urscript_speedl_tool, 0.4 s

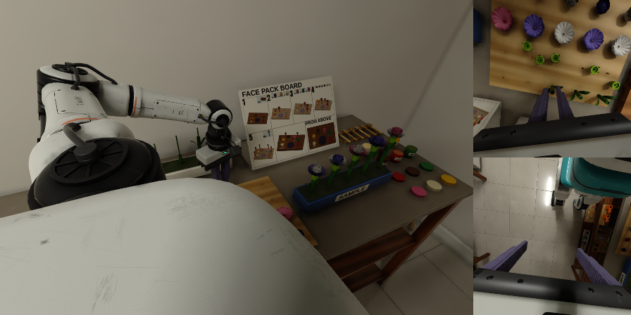R 305 229 -149, 0 100 0, -36 0 93, 128. L -49 539 519, 0 100 0, -74 0 -67, 20. Base. Head 69 39. Camera 602, 0 63 78, 100 0 0

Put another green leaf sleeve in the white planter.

speedl(in_tool([0.000, 0.000, 0.000, 0.00, 0.00, 0.00]), a=5) # right
rq_move(0) # right
speedl(in_tool([0.001, 0.001, -0.012, 0.00, 0.00, 0.00]), a=5) # left
rq_move(255) # left
set_base([0.000, 0.000, 0.000])
set_head([0.00, 0.00])
